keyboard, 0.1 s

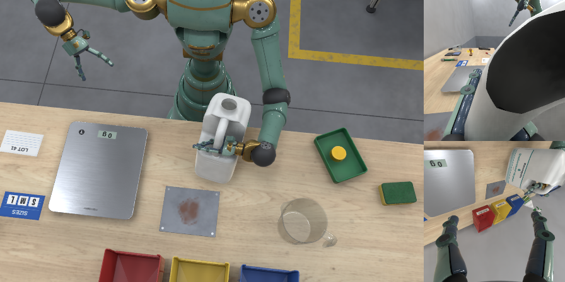R -300 846 516, 49 70 -51, 86 -50 14, 83, tips 0 -50 96, 0 49 97. L -30 944 360, -97 -1 23, 23 4 97, 0, tips 0 -16 94, 0 -21 104. Camera 2046, 0 94 35, 100 0 0

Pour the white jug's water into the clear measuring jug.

L> d7 r16 s4 k2 q3 thumb 0 -1 -2 index 0 2 -1
